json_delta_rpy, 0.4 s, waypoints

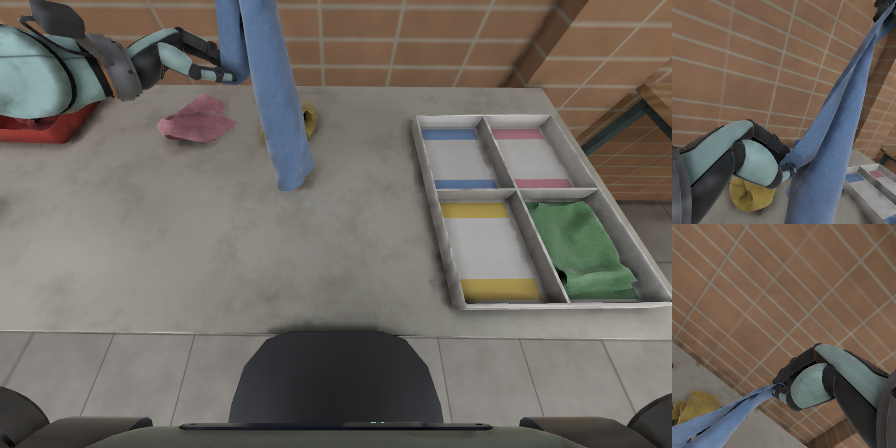R 546 85 447, 35 6 -94, 94 -8 34, 0, tips 12 38 102, 18 48 105, 4 46 104. L 540 157 252, 9 -88 -46, -99 -5 -10, 0, tips 12 -35 103, 17 -47 105, 3 -45 104. Base. Head 0 49. Camera 194 2 446, 46 0 -89, 0 -100 0

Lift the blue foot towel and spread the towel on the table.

{"right": {"position": {"x": -0.2, "y": -26.6, "z": -3.6}, "rotation": {"roll": 2.6, "pitch": 1.3, "yaw": 2.7}, "thumb": {"thumb_x": 2.3, "thumb_y": 11.7, "thumb_z": -5.2}, "index": {"index_x": -0.7, "index_y": -10.3, "index_z": -4.6}, "middle": {"middle_x": -0.8, "middle_y": -1.9, "middle_z": -1.4}}, "left": {"position": {"x": -0.8, "y": -3.0, "z": 17.8}, "rotation": {"roll": 5.7, "pitch": -1.2, "yaw": -0.9}, "thumb": {"thumb_x": 2.3, "thumb_y": -13.6, "thumb_z": -5.9}, "index": {"index_x": -0.4, "index_y": 9.9, "index_z": -3.9}, "middle": {"middle_x": 0.4, "middle_y": 3.8, "middle_z": -1.9}}, "base": {"forward": 0.0, "left": 0.1, "turn_left": 0.0}}
